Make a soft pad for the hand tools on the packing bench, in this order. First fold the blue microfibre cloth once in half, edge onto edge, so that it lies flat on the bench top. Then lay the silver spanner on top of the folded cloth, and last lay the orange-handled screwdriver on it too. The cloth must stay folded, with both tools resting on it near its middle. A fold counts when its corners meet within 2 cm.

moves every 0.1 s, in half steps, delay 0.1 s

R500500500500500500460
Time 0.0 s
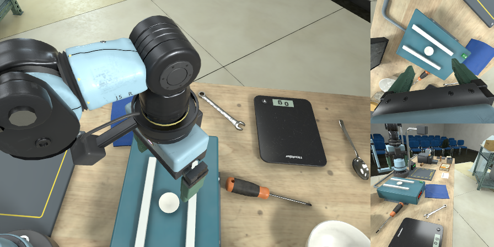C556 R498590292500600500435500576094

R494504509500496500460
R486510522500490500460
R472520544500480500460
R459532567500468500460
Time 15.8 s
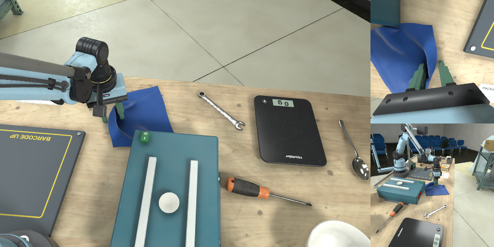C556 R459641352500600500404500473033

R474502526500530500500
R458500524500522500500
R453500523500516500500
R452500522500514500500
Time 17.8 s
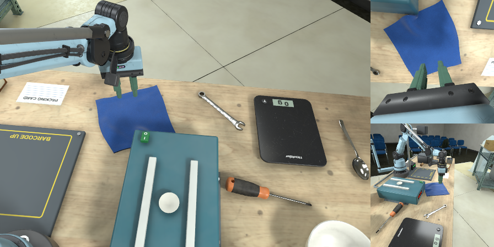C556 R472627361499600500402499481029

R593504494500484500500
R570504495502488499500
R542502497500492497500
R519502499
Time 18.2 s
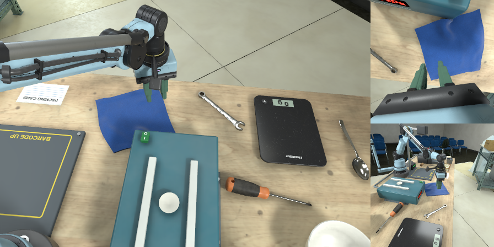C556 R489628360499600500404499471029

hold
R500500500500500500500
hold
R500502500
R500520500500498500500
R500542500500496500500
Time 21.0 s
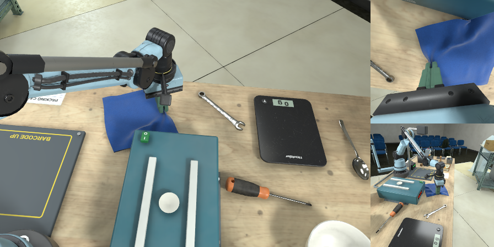C556 R492639359500600500406500467004

R448448495503502491500
R434462490506502484500
R425480484508502480500
R424500478507500475500
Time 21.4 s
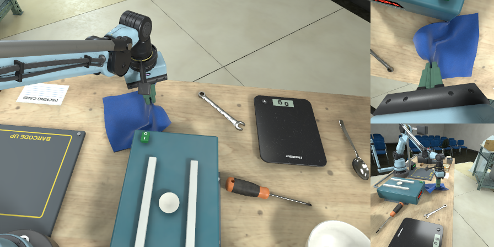C556 R480628358509600503406510468004

R428516474509500474500
R445526477507500478500
R461530483506500484500
R480520492
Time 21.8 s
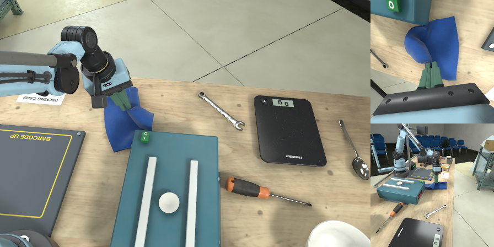C556 R467631353524597508408526469004

hold
hold
hold
hold
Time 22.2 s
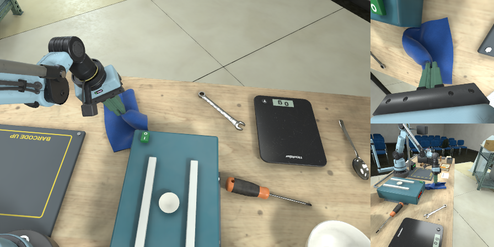C556 R465634352527596509409529470004

hold
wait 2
R491510494502502496500
R483520490503504493500
R482524488501504492500
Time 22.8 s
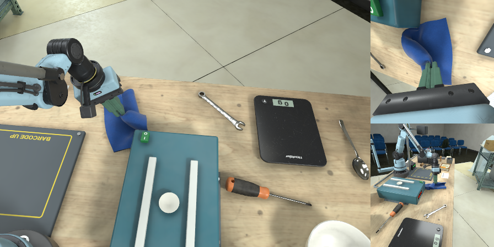C556 R463636351530595510410531471004

R483522490501502494526
R490514492500502497500
R496506498
hold
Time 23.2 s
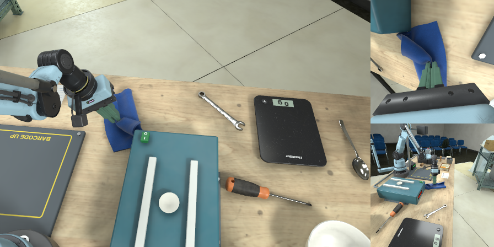C556 R461639350532594510410534473004

hold
hold
hold
hold
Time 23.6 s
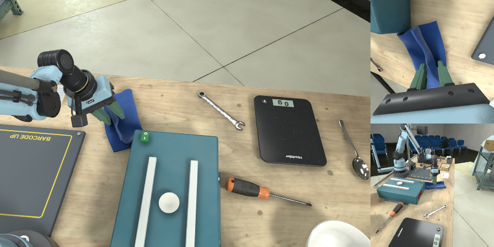C556 R461639350532594510410534473030

hold
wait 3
R494502499496500515500
R488502496490500531500
R478502493486500544500
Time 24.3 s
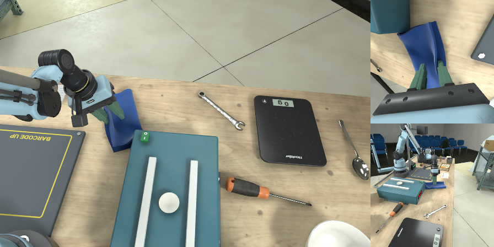C556 R460639350529595509409530472030

R470504492486500544500
R460502489490500534500
R454496486493498522500
R455478485496494512500
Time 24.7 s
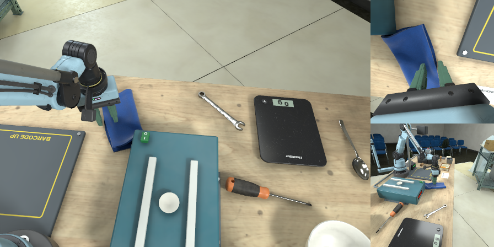C556 R454640348501600500404501471030

R465460488499490506500
R499460496500478500500
R541472506502468496500
R576488515503472498500
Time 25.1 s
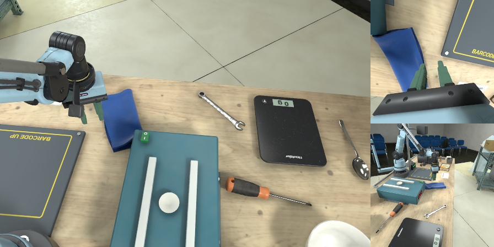C556 R448633346496600498407496463030

R596496518502482499500
R606500519502488499500
R609502519500490497500
R607502520500490497500
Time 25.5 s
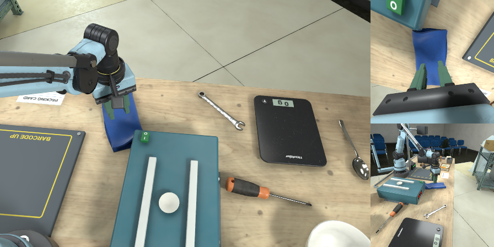C556 R467631349497600499414497448030

R608502522500490497500
R608502522500490497500
R607502520500490497500
R609502519502490499500
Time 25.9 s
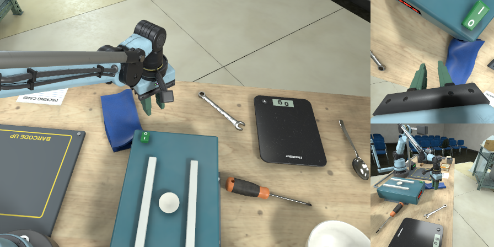C556 R489632354498600499418498442030

R609502519502488499500
R607502520500488497500
R605502522500490497500
R600502521500492497500
